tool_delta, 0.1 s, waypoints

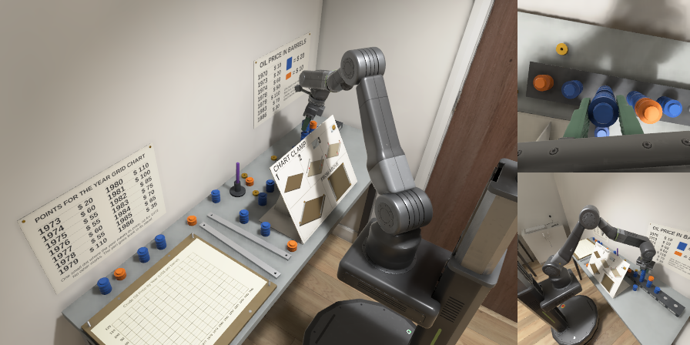R 207 873 1417, -24 97 10, 37 -1 93, 33. Base. Camera 1011, 0 62 78, 100 -1 0

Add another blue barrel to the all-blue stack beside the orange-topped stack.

R496499515501501500467 B500500500
